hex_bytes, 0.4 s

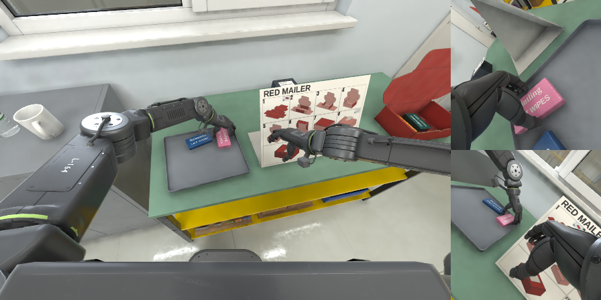R 174 452 324, -17 98 11, -45 -17 88, 64, tips 13 1 104, 17 78 105, 3 78 105, -11 78 102, -24 80 90. L -9 570 488, -1 100 7, -97 0 -22, 62, tips 12 -1 104, 18 -72 106, 3 -77 106, -11 -78 102, -23 -77 91. Base. Head 0 54. Camera 1361, 0 81 58, 100 0 0

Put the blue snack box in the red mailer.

80080080080080080034180080080080080080080080080080080080080080080080780986A80080080035A8008008007FE7F1801800800800800800800800800800800800800800800
